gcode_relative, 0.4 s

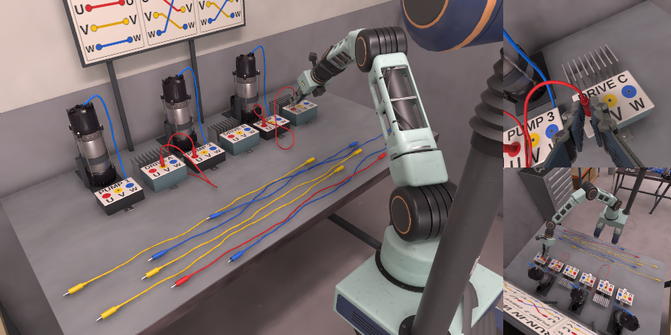R 736 -360 100, 67 -12 -73, -19 -98 -2, 11. Base. Camera -204 596 715, 65 -51 -56, -63 -77 -4

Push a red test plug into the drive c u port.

G91 G1 X0.2 Y0.6 Z-9.7 A0.0 B0.0 C0.0 S0.0
